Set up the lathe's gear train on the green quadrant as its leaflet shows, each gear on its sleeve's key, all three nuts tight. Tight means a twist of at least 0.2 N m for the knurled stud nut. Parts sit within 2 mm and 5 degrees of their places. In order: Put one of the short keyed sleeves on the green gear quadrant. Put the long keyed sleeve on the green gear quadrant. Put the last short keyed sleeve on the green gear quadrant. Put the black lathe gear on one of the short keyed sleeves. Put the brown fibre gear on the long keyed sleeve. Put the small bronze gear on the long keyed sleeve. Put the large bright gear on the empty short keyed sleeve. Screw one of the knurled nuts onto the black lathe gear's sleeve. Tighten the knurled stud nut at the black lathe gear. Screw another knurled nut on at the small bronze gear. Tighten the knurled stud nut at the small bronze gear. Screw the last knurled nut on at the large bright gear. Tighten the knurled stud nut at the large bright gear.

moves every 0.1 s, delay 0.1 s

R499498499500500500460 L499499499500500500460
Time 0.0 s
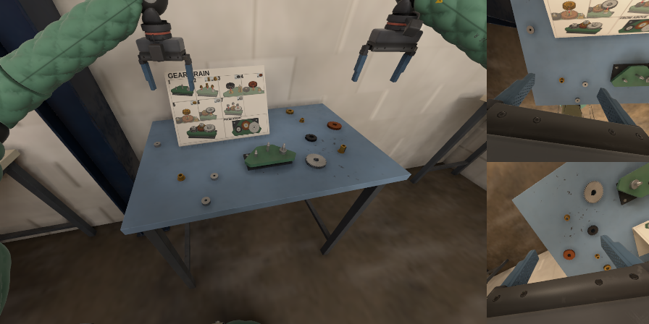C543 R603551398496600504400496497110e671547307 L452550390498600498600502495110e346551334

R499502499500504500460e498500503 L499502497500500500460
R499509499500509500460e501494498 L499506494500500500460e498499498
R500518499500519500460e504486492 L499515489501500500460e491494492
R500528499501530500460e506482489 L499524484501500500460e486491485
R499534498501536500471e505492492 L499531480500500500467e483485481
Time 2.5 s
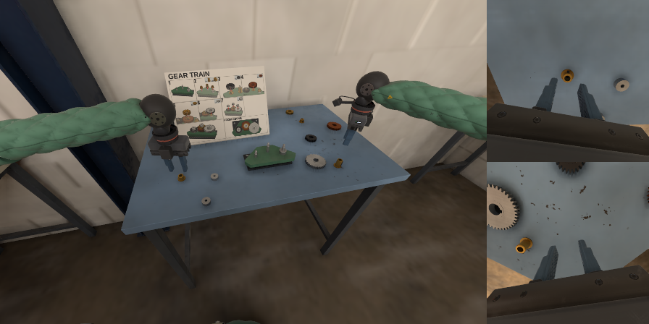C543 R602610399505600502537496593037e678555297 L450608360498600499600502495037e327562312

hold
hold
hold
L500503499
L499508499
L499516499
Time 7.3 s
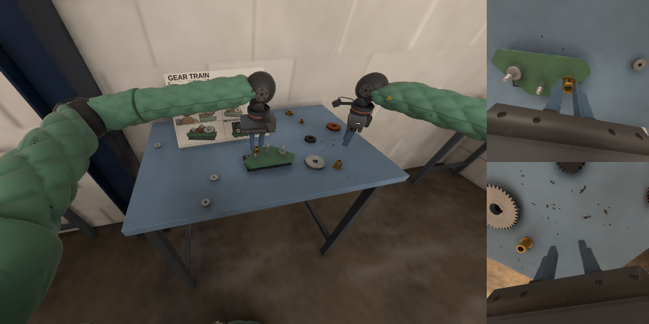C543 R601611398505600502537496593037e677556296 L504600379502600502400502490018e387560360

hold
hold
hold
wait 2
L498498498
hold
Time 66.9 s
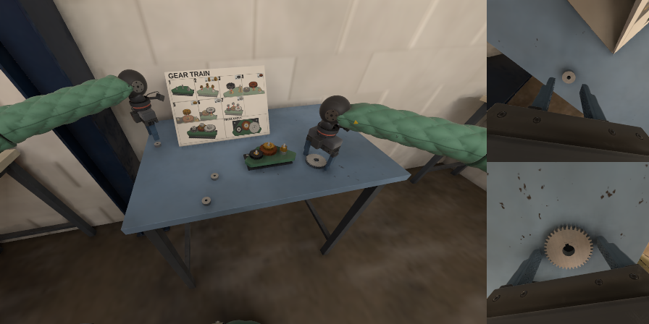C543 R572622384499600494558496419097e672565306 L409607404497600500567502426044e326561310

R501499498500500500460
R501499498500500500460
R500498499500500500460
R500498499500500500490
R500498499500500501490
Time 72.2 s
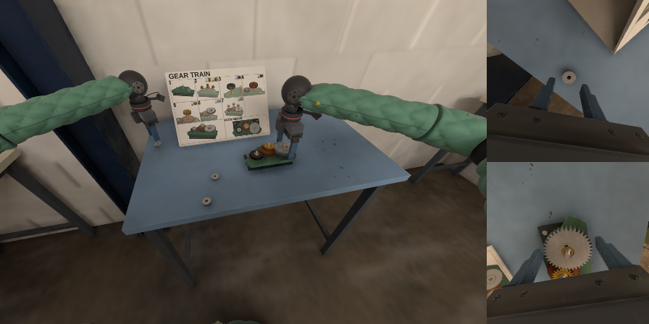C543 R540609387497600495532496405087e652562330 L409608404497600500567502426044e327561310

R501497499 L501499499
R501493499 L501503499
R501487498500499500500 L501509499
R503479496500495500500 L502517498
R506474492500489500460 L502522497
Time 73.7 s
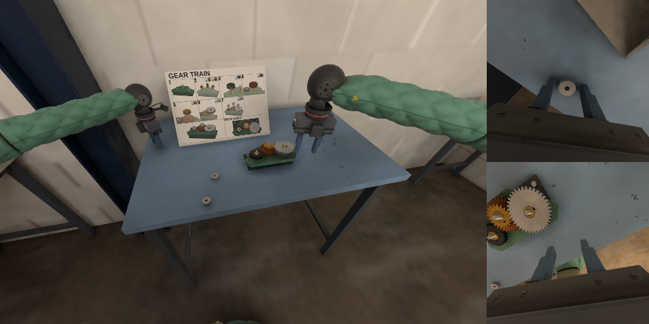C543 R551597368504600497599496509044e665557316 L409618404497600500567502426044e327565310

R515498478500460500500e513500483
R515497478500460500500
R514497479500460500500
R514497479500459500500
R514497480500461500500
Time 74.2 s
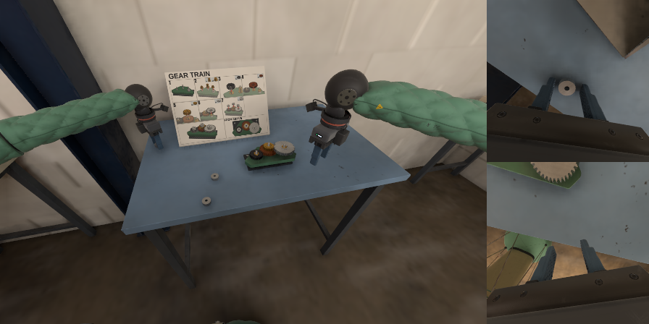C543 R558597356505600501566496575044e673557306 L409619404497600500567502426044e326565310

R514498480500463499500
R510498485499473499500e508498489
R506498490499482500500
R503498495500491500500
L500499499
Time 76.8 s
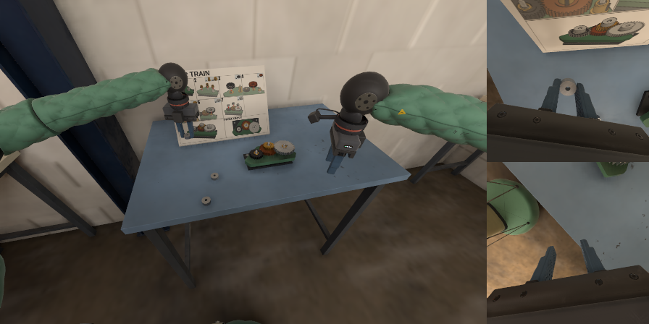C543 R563596347505600504519495598044e678557297 L454599397498600499600502497026e342561330

L553494484500472500500
L553494483500471499500
L551494484500472499500
L550494484500472499500e538498527
L550494485500472500500e541498527
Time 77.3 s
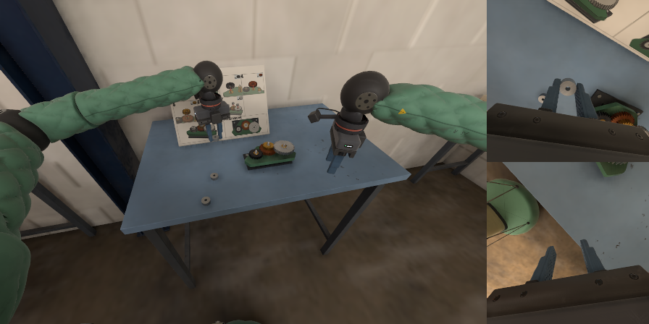C543 R563595347505600504519495598044e677557297 L482596392499600498588502548026e359561345

L550493486500473500500e543499526
L551493486500473499500
L547494487500473499500
L537499488500478500500
L526504491500484500500
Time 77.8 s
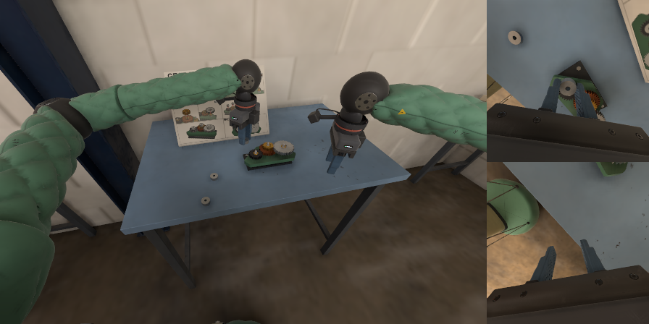C543 R562596347505600504519495598044e677557297 L507594388500600497553502585026e381559358

L513508495501491499500
L505510497
L500508498
L499505499
L499501499
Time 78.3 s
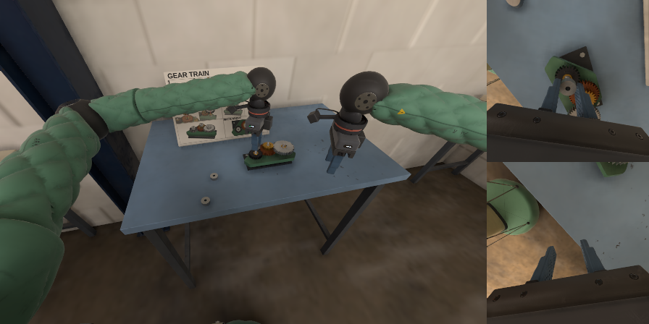C543 R562596347505600504519495598044e677557297 L514598386501600498539501592026e388562361

hold
hold
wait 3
L498498499
hold
L498498499
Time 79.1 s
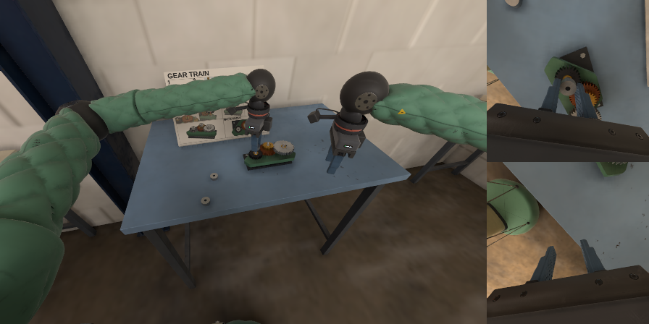C543 R562596347505600504519495598044e677557297 L514598386501600498539502592026e387562360

hold
hold
L499499499
L499501499
L499503499
L499504499
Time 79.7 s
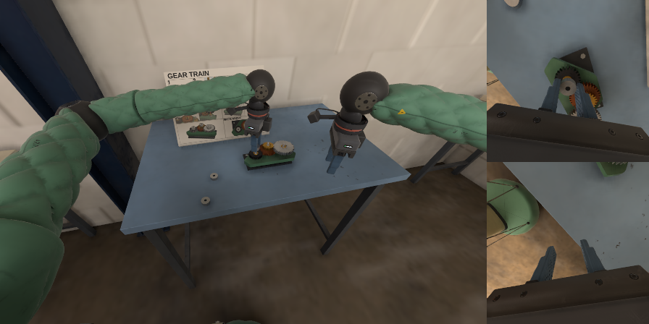C543 R562596347505600504519495598044e677557297 L514599386501600498539502592026e387563360

L499504499
L499504499
L499504499
L499503499
L499503499
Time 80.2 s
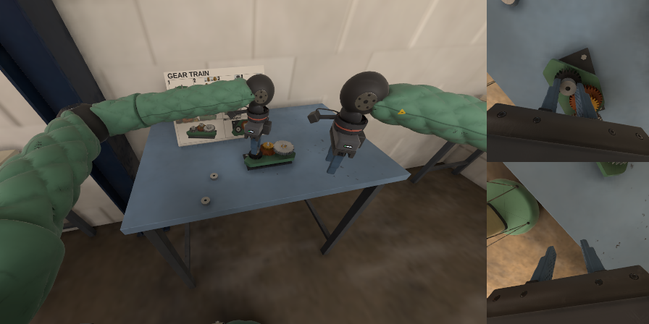C543 R562596347505600504519495598044e677557297 L514602386501600498539501592026e387564360

L499502499
L499501499
hold
hold
L499501499499522500500e502499501
L499501499500544500500
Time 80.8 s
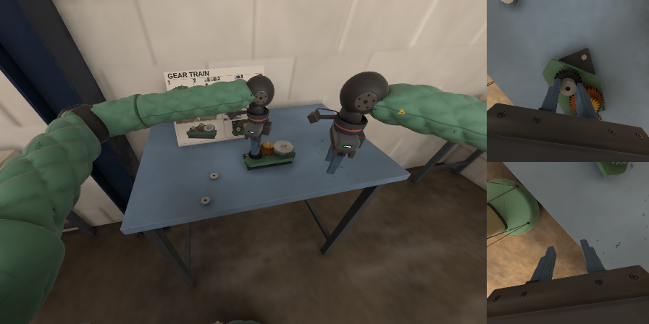C543 R562596347505600504519495598044e677557297 L514603386501600498542502591026e387565360

L499501499500554500500
L499501499500553500500
L499501499500554500500e503500501
L499501499500554500500
L499501499500554500500
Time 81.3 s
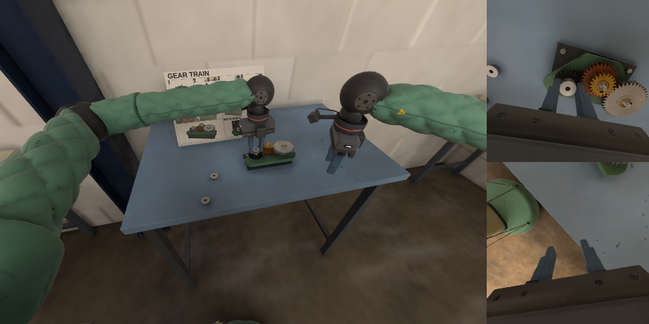C543 R562596347505600504519495598044e677557297 L518603381499600498599502516026e387564360

L499501499500555500500e502499501
L499501499500555500500
L499501499500554500500
L499501499500553500500
L499501499500553500500e502499501
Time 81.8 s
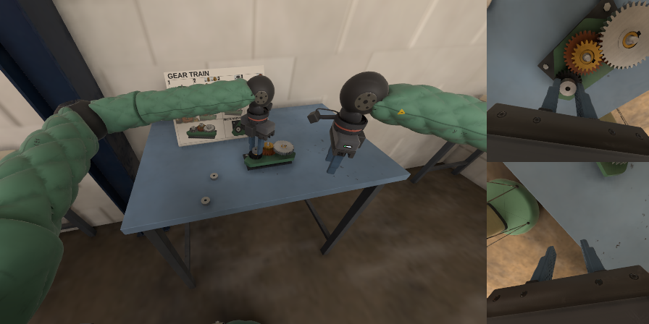C543 R562596347505600504519495598044e677557297 L515603375497600500566502424026e387562360

L499501499500554500500
L499501499500554500500
L499501498500553500500
L498501498500554500500e500500500
L498501498500555500500
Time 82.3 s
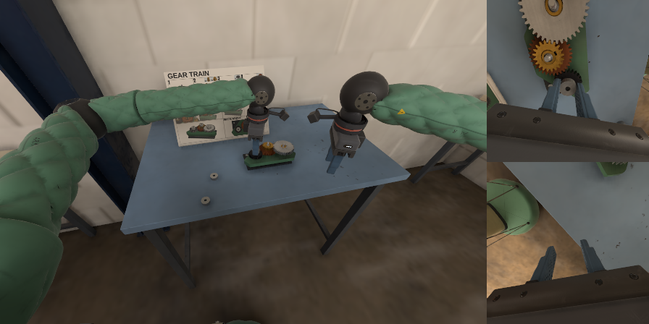C543 R562596347505600504519495598044e677557297 L508603374499600502471502404026e387561360

L498501498500554500500
L499501498500555500500
L499501498500554500500e501500501
L499501498500554500500
L499500498500554500500
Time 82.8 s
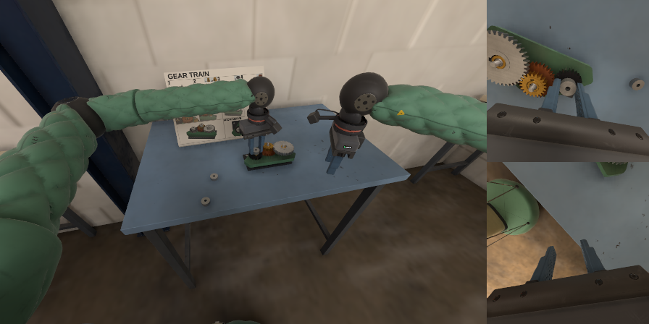C543 R562596347505600504519495598044e677556297 L504603379501600502404502473026e386560360

L499500498500554500500
L499500498500555500500e503501501
L499500498500554500500
L499500498500554500500
L499500498500542500500e503501501
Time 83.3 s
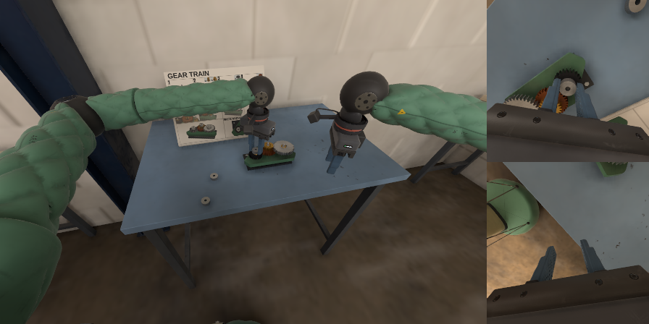C543 R562596347505600504519495598044e677557297 L506603385503600500425502566026e386559360

L499500498500525500515
L499500498500510500509
L499500499500501500500
L499498500500484500500
L499496499500463500500
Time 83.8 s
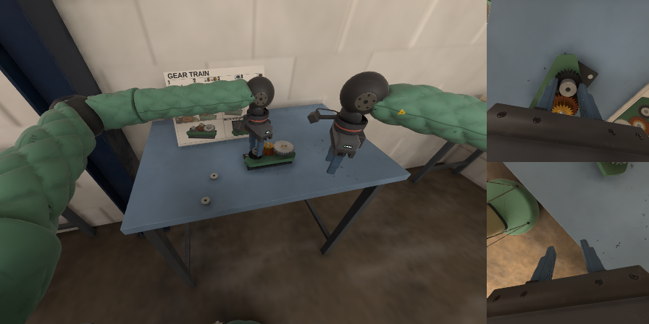C543 R562596347505600504519495598044e677557297 L507603386503600500447502585035e386559360

L500496499500451500500e505501502
L500497499500446500500e505501502
L499498499500445500500
L499498499500446500500
L499499499500447500500e503502501
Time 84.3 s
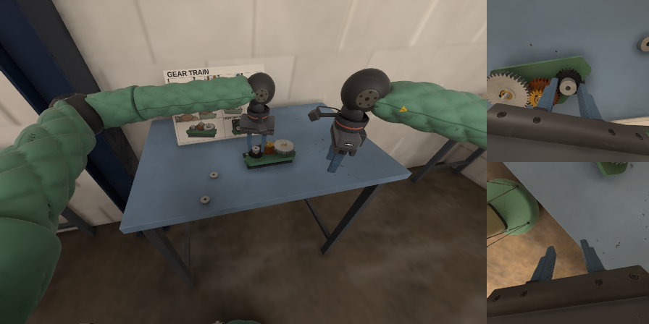C543 R562594347505600504519495598044e677556297 L504601381502600502400502508035e386558360

L499498499500446500500
L499498499500445500500
L499499499500446500500
L499499500500446500500e504504501
L499499499500446500500
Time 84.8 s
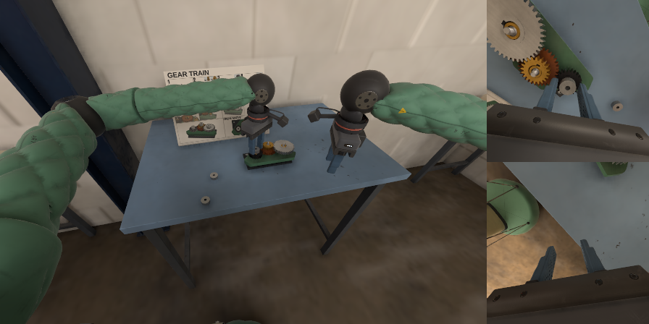C543 R562595347505600504519495598044e677556297 L506602375500600502441502420035e387559360

L499498499500446500500
L499499499500445500500e503502501
L499498499500446500500
L499498499500447500500
L499499499500446500500
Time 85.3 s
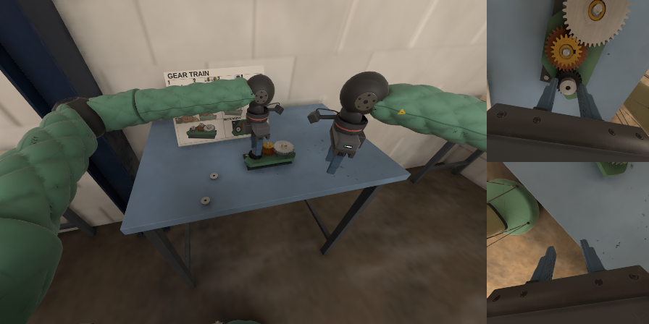C543 R562596347505600504519495598044e677557297 L513602373498600501537502407035e387560360

L499499499500446500500e503503501
L499499498500447500500
L499498498500446500500
L499498499500446500500
L499499500500446500500e503502501
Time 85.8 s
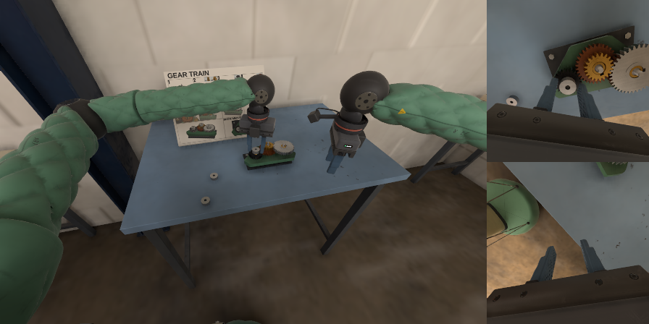C543 R562595347505600504519495598044e677557297 L517602378498600498598502483035e387561360

L499499499500447500500
L499498499500446500500
L499499499500447500500
L499499499500446500500e504503501
L499499499500453500465
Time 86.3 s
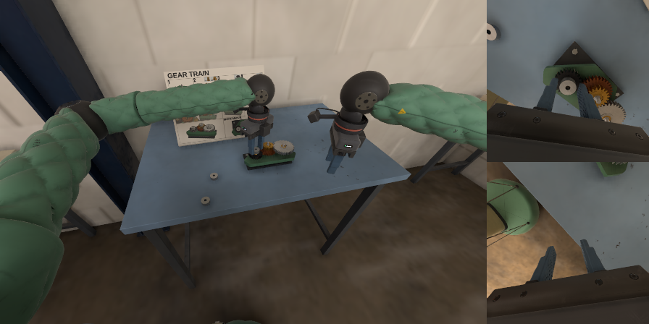C543 R562595347505600504519495598044e677557297 L516602385500600497567502574035e387563360

L499500499501476500500
L499501499501501500500
L499500499500528500500
L499499499500546500500
L499499499500553500500e502499501
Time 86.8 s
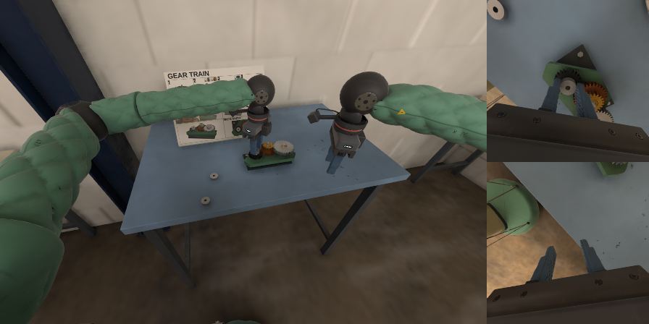C543 R562596347505600504519495598044e677557297 L515602385500600497563502578026e387563360

L499499499500555500500
L499499499500555500500
L500499499500554500500e502500501
L500499498500554500500
L499499498500554500500
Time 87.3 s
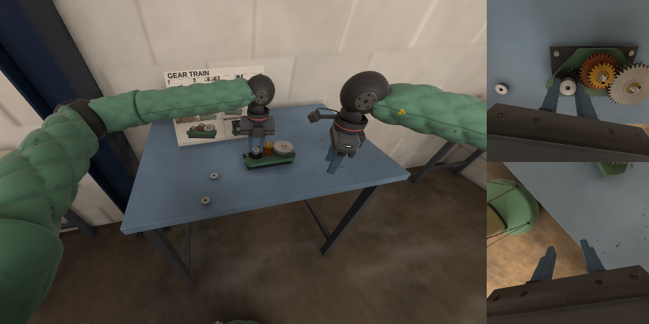C543 R562596347505600504519495598044e677557297 L518602378498600499599502487026e387561360

L499499498499554500500
L499499498499554500500e502498501
L499499498500553500500
L499499498500554500500
L499499498500555500500
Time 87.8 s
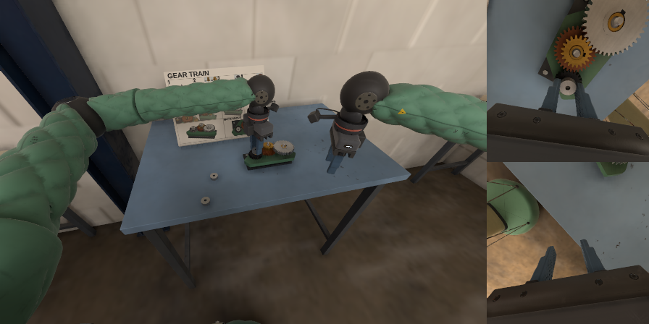C543 R562596347505600504519495598044e677557297 L513602373497600501541502409026e387560360

L500499499500554500500e502501501
L500499499500553500500
L500499499500554500500
L499499499500554500500
L499499499500554500500e503500501
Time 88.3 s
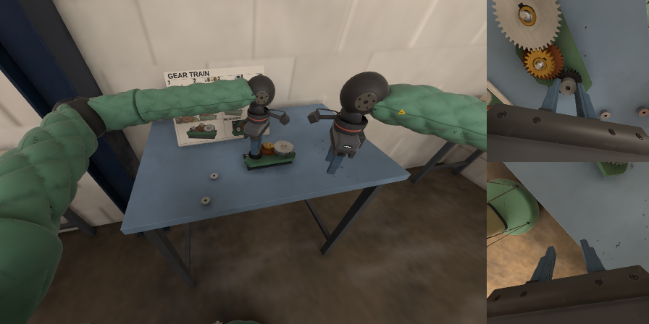C543 R562596347505600504519495598044e677557297 L506603375499600503444502417026e387560361

L499499499500553500500
L499499499500554500500
L499499499499553500500e502500501
L499499499499553500500
L499499499500553500500
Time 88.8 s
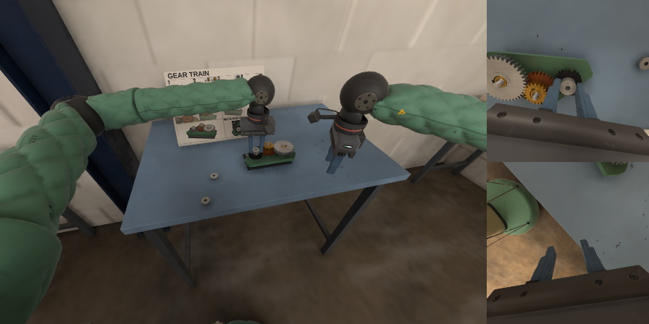C543 R562596347505600504519495598044e677557297 L504602381502600501400502503026e387559360

L499499499500554500500
L499499499500553500500e502499501
L499499499500553499500
L499499499500536499500
L499499499500515500500
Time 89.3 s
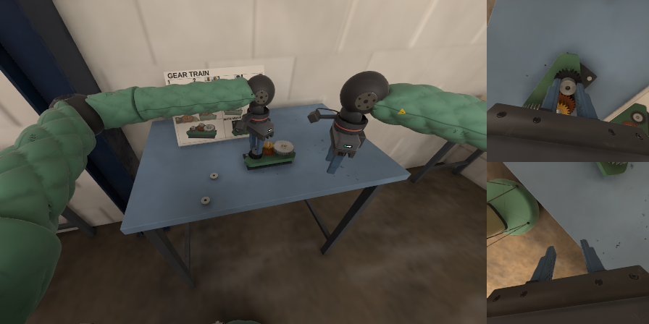C543 R562596347505600504519495598044e677557297 L507602386502600499446502584026e386558360

L499499499500503500500
hold
L499499499500500500514
L499499499500499500509
L499499499500496500500
L499498499500479500500
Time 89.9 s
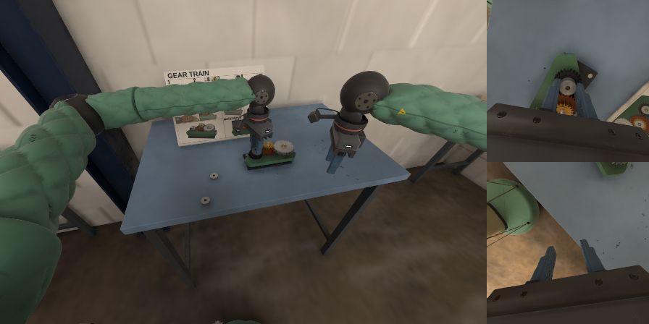C543 R562596347505600504519495598044e677557297 L508602386502600499451502587035e387558360

L500498499500459500500
L500498499501449500500e502502501
L499499499501446500500
L499498499500446500500
L499499498500446500500e503503501
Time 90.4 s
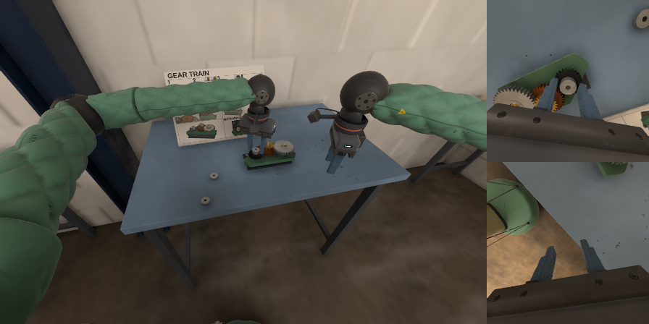C543 R562596347505600504519495598044e677557297 L504602383502600501406501534035e387559360

L499499498500446500500
L499499499500445500500
L499499499500446500500e503503501
L499498499501446500500
L499498499501446500500
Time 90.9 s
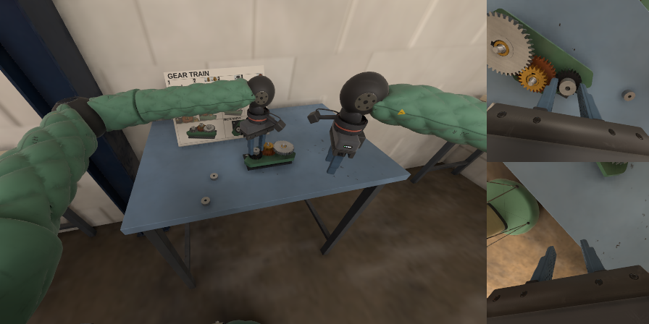C543 R562596347505600504519495598044e677557297 L505603376500600502422501437035e387560360

L499499499500447500500
L499499499500447500500e503504501
L499499499500445500500
L499498499500446500500e503503501
L499499500500446500500
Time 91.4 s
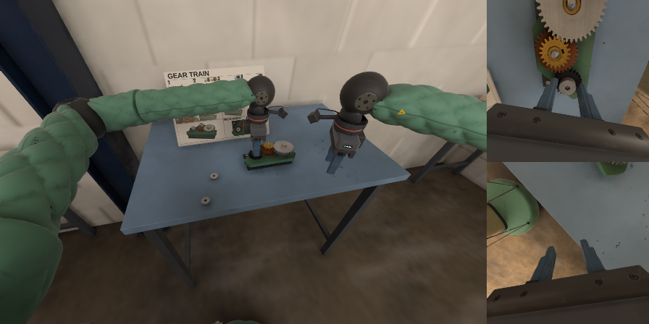C543 R562596347505600504519495598044e677557297 L511603373498600502511502401035e387561360

L499498500500447500500e503503501
L499499499500446500500
L499499499500446500500
L499499498500446500500e503502501
L499498499501447500500
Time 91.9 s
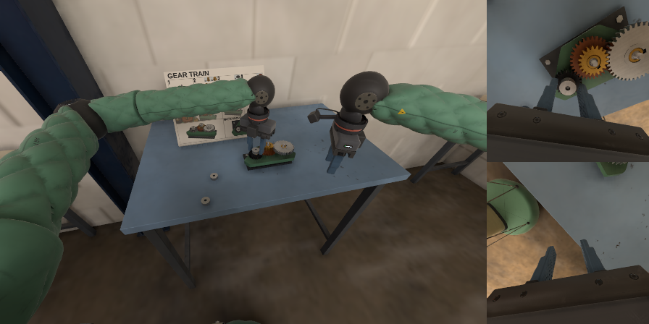C543 R562596347505600504519495598044e677557297 L517603376497600499591502458035e387562360

L499498499501445500500
L499499499500447500500
L499499499500446500500e503505501
L499498499500447499500
L499498499500446499500
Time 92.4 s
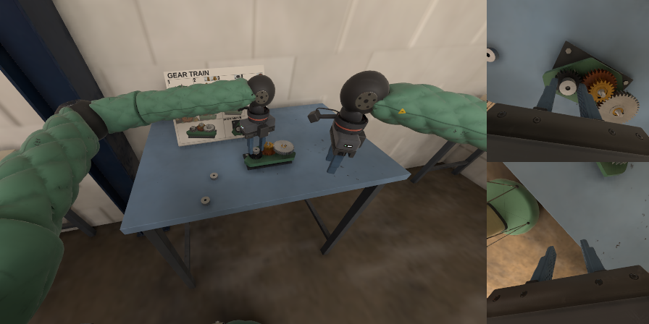C543 R562595347505600504519495598044e677556297 L517602383499600497584503554035e387562360

L499499499500457500465
L499501499
L499501499500507500500e503498501
L499499499500532500500
L499498499500549500500
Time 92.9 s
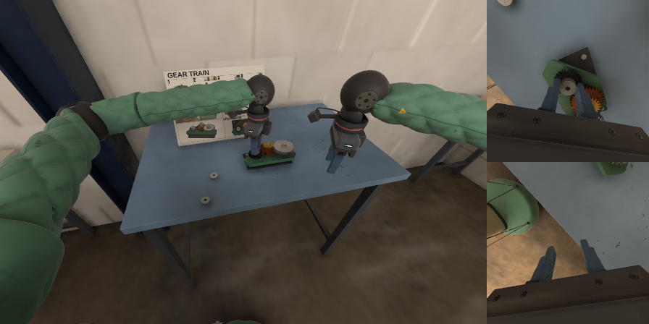C543 R562595347505600504519495598044e677556297 L514603386501600497546503589027e387563360

L499498499500554500500
L499497499500555499500e503498501
L499497499500553499500
L499497499500554500500
L499497499500554500500
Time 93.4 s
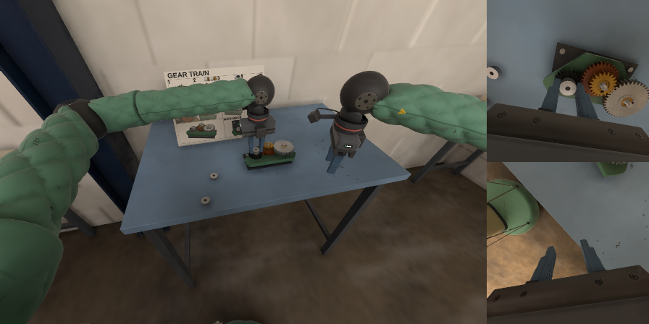C543 R562595347505600504519495598044e677556297 L518603380498600497599502513027e387561360

L499497499500554499500e503498501
L499497499500555500500
L499497499500553500500
L499497499500554499500
L499497499500554499500e503498501
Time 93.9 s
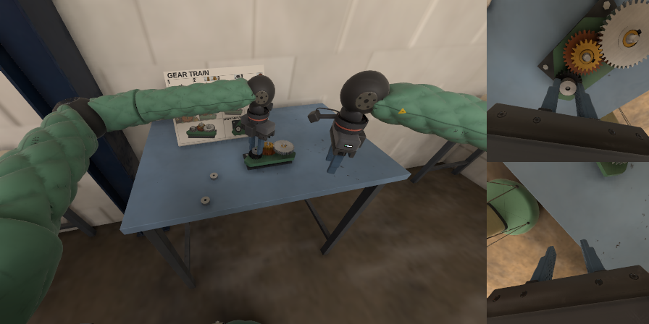C543 R562595347505600504519495598044e677556297 L515603374497600500564502423027e387561360

L499498499500554500500
L499498499500555500500
L499498499500555500500
L499498499500554500500e503501501
L499498499500554500500
